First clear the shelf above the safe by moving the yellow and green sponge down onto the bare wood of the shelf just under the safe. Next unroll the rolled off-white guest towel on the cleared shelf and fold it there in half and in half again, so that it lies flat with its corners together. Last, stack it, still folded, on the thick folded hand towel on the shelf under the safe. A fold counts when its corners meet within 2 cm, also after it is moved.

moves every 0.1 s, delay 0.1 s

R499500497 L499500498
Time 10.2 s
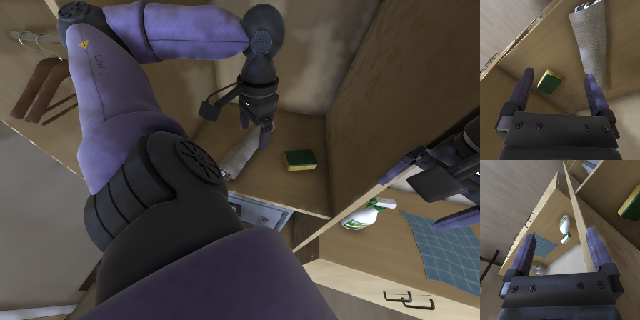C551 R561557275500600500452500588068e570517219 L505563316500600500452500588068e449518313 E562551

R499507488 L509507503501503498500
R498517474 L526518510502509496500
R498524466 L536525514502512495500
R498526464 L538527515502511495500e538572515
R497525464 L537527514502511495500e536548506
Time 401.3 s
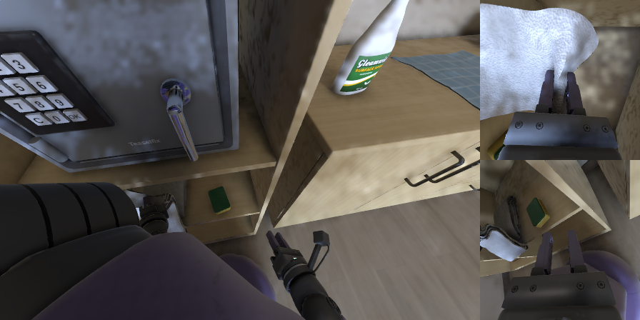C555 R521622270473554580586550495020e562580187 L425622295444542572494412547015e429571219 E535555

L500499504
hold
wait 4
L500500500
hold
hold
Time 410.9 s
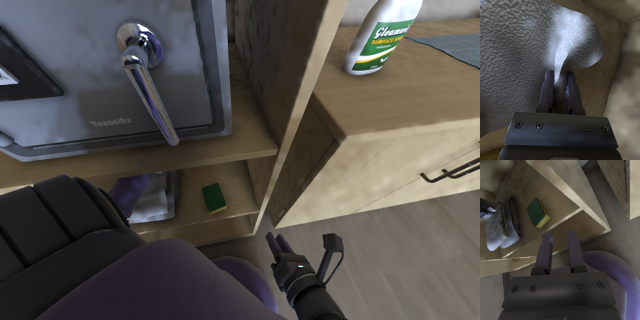C555 R518606266473554580586550495020e565576184 L415621323447579530484456588022e429582254 E535555

L499497503500499500509
L499497504
L499497503500500500508
L500497503
L500497504500500500509
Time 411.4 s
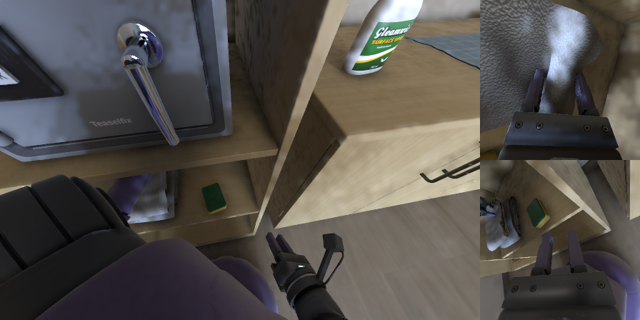C555 R518606266473554580586550495020e565576184 L414620325446579529484456588040e429582256 E535555

L499497504
L499497503500500500509
L499497503
L500497503
L500497502
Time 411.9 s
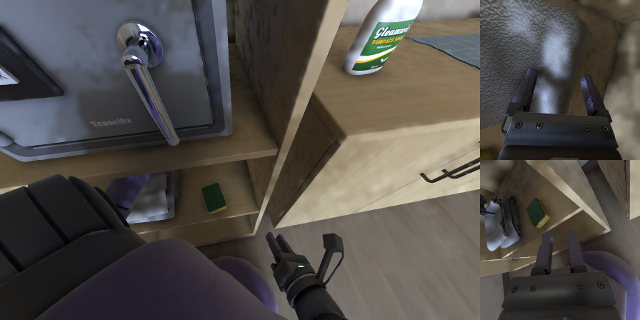C555 R518606266473554580586550495020e565576184 L414619327447579529484457589060e429581258 E535555

hold
hold
hold
hold
L501489498503500500500
L504481496506500501500
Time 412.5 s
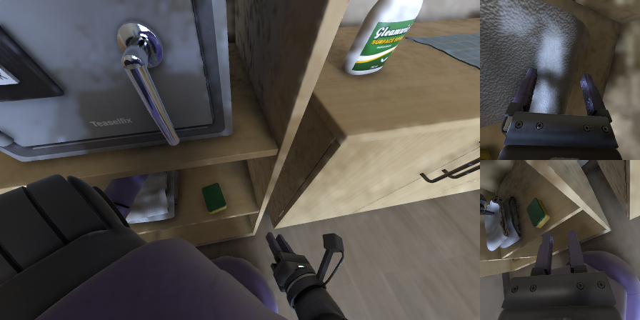C555 R518606266473554580586550495020e565576184 L414618328447579529484457589060e429581259 E535555

L511483493507499501500
L519489491506499501500
L524493491504498501500
L523494491504498501500
L514496494
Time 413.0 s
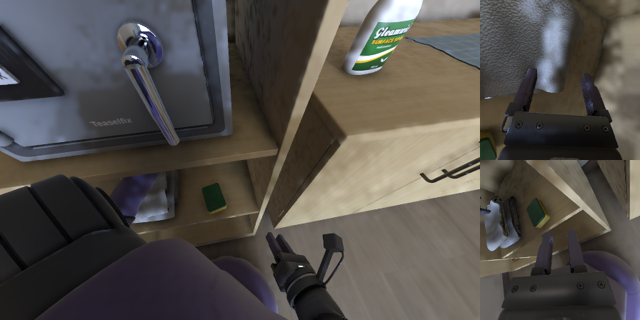C555 R518606266473554580586550495020e565576184 L423611324444575537483447583060e430583254 E535555

L505499498
hold
hold
Le505503500
Le515508498
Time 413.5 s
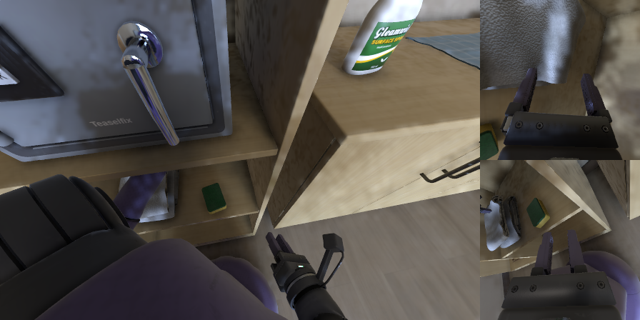C555 R518606266473554580586550495020e565576184 L426610323444574537483445582060e432584254 E535555

Le524512496
Le529513497
Le532512498
Le529509500
hold
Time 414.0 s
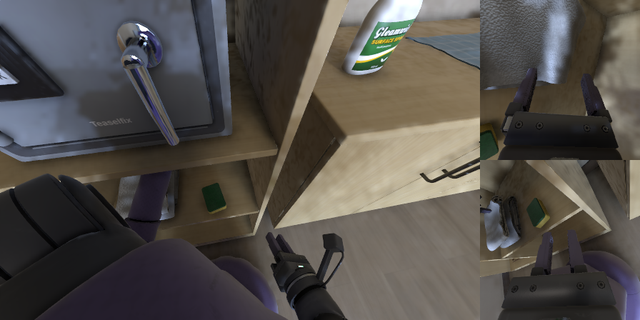C555 R518606266473554580586550495020e565576184 L425610323444574537483445582060e444590252 E535555

hold
hold
L498503488493500502500
L496506478486501504500
L495507475484502504500
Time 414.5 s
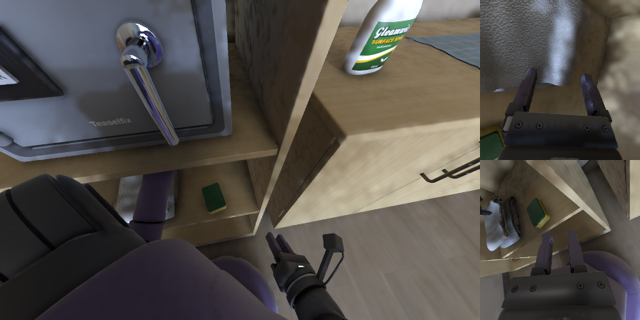C555 R518606266473554580586550495020e565576184 L425611321443575534483449584060e448591251 E535555

L495508475484502504500
L495508476484502504500
L495508478485501503500
L496510482486501502500
L496513487487501501500
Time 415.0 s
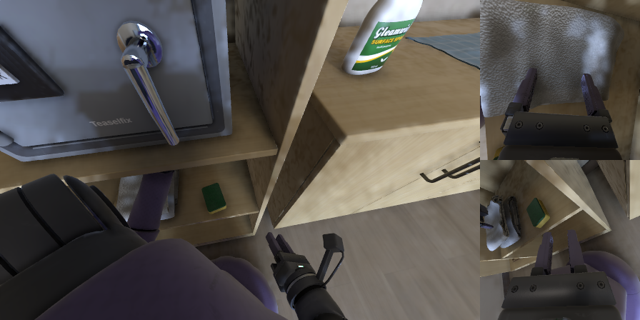C555 R518606266473554580586550495020e565576184 L422616307438578511490478597060e444590248 E535555

L497514490489500500500
L498513493491500499500
L499507496495500499500
hold
L500500499
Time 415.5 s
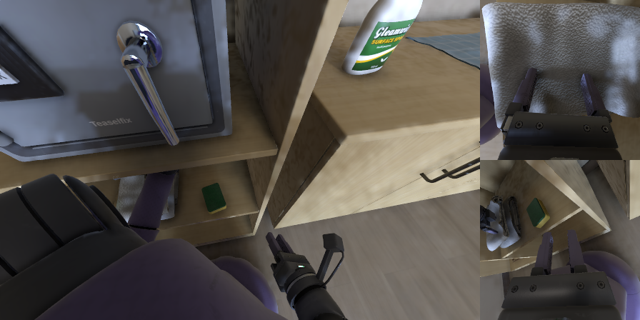C555 R518606266473554580586550495020e565576184 L421622304438579499491494599060e444589248 E535555

hold
L500500499499500500500
L500501499498500500500
L499502499497500500500
L499503500497500499500
L500503500497500499492
L500502498498500500500
